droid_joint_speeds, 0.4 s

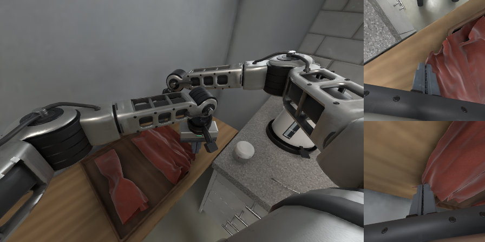R joints 85 34 -100 84 -86 56 -19, 528 -100 37, 14 34 -93, -92 40 1, 1. L joints 79 -19 -95 69 -98 85 -111, 347 -177 36, -1 1 -100, 33 94 0, 2. Torso joints 484. Base. Head -22 45. Camera 115 -31 449, 66 -27 -71, -38 -93 0

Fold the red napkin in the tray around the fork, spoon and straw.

[0.05, 0.00, -0.01, 0.05, -0.04, 0.02, 0.18, 1.00, 0.04, 0.04, 0.03, 0.10, 0.00, 0.03, 0.16, 1.00, 0.000, 0.000, 0.000, 0.000, 0.00, 0.00]
